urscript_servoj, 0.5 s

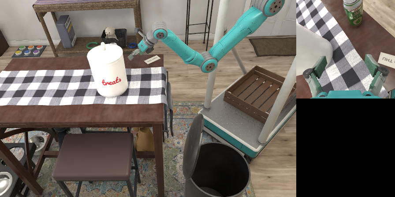R joints 27 40 99 -19 -102 -136, 921 -399 1045, 36 -55 -75, -93 -24 -27, 96. Camera 1594 527 1815, -45 -56 -70, -74 67 -7
servoj([0.4738, 0.6968, 1.7326, -0.3369, -1.7750, -2.3821])
rq_move(0)

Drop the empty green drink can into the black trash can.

servoj([0.6172, 0.8185, 1.5662, -0.2715, -1.7039, -2.7636])
